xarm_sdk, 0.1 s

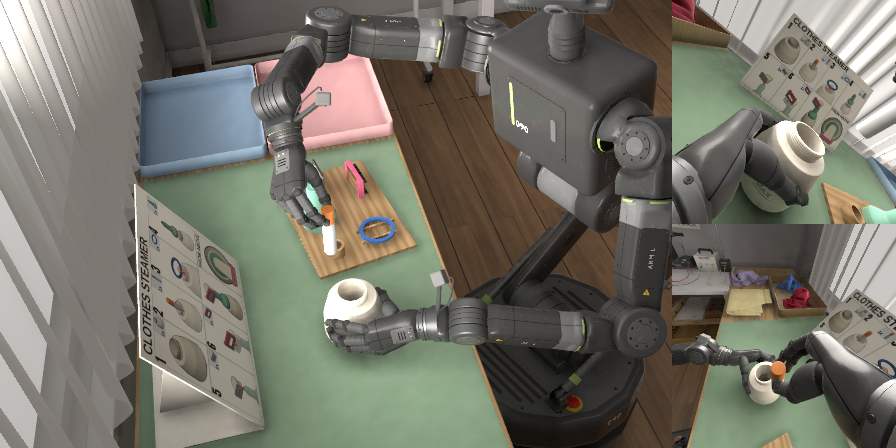R 572 -45 246, -30 40 -86, 79 61 1, 19, tips 15 29 125, 24 65 125, 6 61 125, -10 41 64, -21 40 58. L 581 34 61, 17 -95 -25, -99 -17 -1, 96, tips 15 19 120, 21 -98 127, 4 -100 127, -12 -101 122, -28 -97 106. Base. Camera 1043 880 1192, -34 -64 -68, -83 54 -9
right.set_servo_cartesian([571.6, -45.5, 245.6, 179.2, -30.3, 128.3])
right.set_gripper_position(169)
right.move_thumb(15.3, 29.0, 124.7)
right.move_index(23.8, 64.8, 125.3)
right.move_middle(6.1, 61.4, 124.7)
right.move_ring(-10.1, 40.5, 63.7)
right.move_little(-21.1, 39.8, 57.7)
left.set_servo_cartesian([581.0, 33.8, 61.0, -177.1, -75.3, -83.0])
left.set_gripper_position(850)
left.move_thumb(15.4, 19.0, 119.7)
left.move_index(20.8, -98.3, 126.5)
left.move_middle(3.8, -100.0, 126.5)
left.move_ring(-12.5, -101.3, 122.2)
left.move_little(-27.6, -96.6, 106.3)
base.move(0.0, 0.0, 0.0)

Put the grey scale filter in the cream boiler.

right.set_servo_cartesian([573.8, -16.5, 240.3, 178.7, -30.1, 125.1])
right.set_gripper_position(143)
right.move_thumb(15.3, 31.0, 123.8)
right.move_index(23.7, 63.6, 124.8)
right.move_middle(6.1, 60.9, 124.5)
right.move_ring(-10.1, 40.7, 64.1)
right.move_little(-20.6, 39.8, 58.0)
left.set_servo_cartesian([582.1, 34.6, 58.2, -179.3, -75.0, -80.7])
left.set_gripper_position(784)
left.move_thumb(14.2, 4.0, 122.7)
left.move_index(20.2, -85.3, 129.2)
left.move_middle(3.9, -92.8, 127.0)
left.move_ring(-11.6, -96.6, 122.9)
left.move_little(-27.9, -98.2, 106.1)
base.move(0.0, -0.2, 0.0)
